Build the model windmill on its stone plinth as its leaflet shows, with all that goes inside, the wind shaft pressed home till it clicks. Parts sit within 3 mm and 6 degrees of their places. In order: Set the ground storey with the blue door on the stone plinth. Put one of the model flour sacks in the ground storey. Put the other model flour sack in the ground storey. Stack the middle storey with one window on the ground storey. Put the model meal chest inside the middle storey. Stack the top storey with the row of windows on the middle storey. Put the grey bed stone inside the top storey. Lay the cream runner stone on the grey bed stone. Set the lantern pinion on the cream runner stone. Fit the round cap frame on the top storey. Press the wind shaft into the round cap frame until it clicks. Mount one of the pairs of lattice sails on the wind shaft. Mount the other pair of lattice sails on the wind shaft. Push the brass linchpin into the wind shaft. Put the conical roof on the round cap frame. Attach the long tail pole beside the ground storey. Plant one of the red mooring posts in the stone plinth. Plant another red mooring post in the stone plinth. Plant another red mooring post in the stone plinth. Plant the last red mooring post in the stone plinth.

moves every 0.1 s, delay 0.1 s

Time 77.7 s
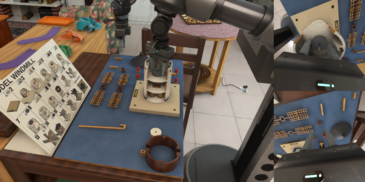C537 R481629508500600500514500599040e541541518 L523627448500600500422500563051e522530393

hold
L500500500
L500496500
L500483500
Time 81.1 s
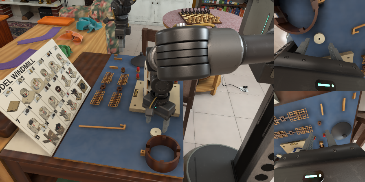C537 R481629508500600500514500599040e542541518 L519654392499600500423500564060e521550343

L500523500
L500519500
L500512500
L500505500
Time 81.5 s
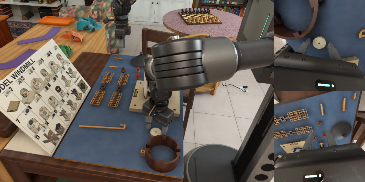C537 R481629508500600500514500599040e542541518 L519662392500600500423500564060e520556344

hold
hold
L500500500501500500460
L500500500501500500460
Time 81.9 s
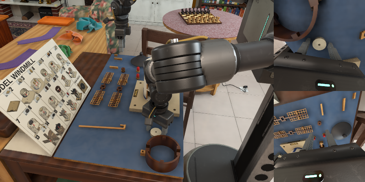C537 R481629508500600500514500599040e542541518 L519663392500600500423500564060e520557343

L501500500500500499460
L501500500500500500460
L500500500500500500490
L500500500500500500490
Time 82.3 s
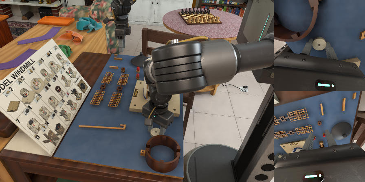C537 R481629508500600500514500599040e542541518 L519663392500600500423500564043e521557343

L500498500500500500490
L500488501
L500475503
L500459510
L502449518e499460514
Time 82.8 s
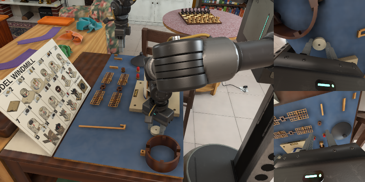C537 R481629508500600500514500599040e541541517 L519657393500600501423499564043e521550343

L502444527
L502445533
L502448538499499499500
L502450541
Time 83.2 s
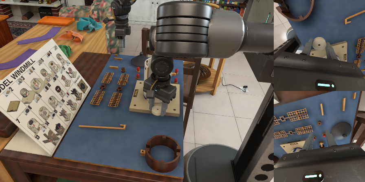C537 R481629508500600500514500599040e541541517 L520635404500600500423499564043e521534352

L503454544
L503458547
L503465553e506474546
L503472555
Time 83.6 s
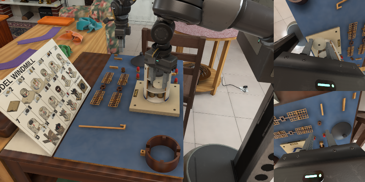C537 R481629508500600500514500599040e541541517 L521619419500600500423500563043e522524364

L503481554
L503489549
L502500537
L502506526501499501500
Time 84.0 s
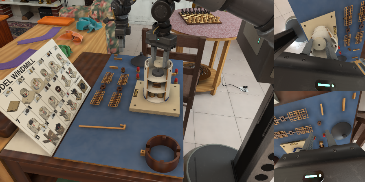C537 R481629508500600500514500599040e541541518 L523610443500600499423501563043e525519387

L501509513
L500508504
hold
L500502499
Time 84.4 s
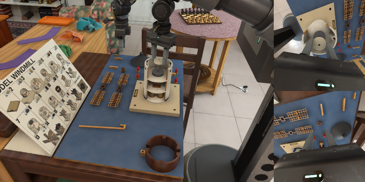C537 R481629508500600500514500599040e541541517 L523613448500600500422500563043e525522390

hold
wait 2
L500500500
L500501500
L500503500
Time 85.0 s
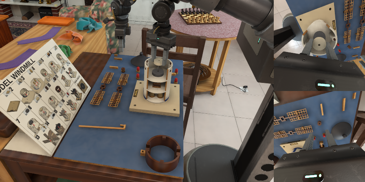C537 R481629508500600500514500599040e541541518 L523614447500600500422500563043e525522390

L500505500
L500506500
L500506500
L500505500
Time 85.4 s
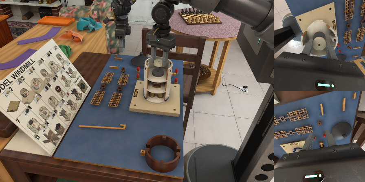C537 R481629508500600500514500599040e541541518 L523616448500600500422500563043e524524390

L500505500
L501505500
L501506500
L500506500
